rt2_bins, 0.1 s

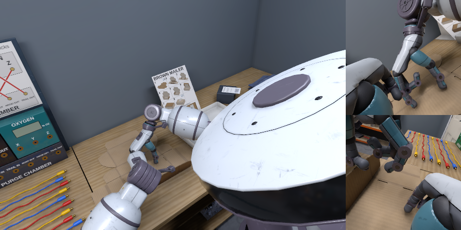R 723 -47 23, -30 2 -95, 9 100 -1, 49, tips 23 10 154, 22 106 154, 9 54 93. L 641 13 86, 31 -4 -95, -94 13 -31, 21, tips 23 -29 134, 25 -87 135, 8 -54 93. Base. Camera 16 202 808, 70 -42 -57, -57 -82 -9

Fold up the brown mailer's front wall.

0 129 128 138 128 127 126 184 128 128 128 127 128 128 128 128 128 137 141 132 129 137 121 209 129 129 128 128 128 128 128 128 128 128 128 128
